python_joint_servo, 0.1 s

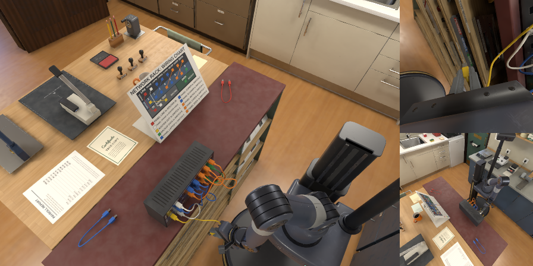R joints 36 48 130 50 -39 95, 265 -281 825, 7 -64 -76, -6 -76 64, 15. Torso joints 512. Base. Camera 567 -151 2005, -47 -33 -82, -57 82 0
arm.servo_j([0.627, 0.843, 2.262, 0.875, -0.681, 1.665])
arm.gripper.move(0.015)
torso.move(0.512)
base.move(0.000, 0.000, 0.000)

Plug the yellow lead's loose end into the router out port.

arm.servo_j([0.624, 0.836, 2.264, 0.880, -0.685, 1.694])
arm.gripper.move(0.000)
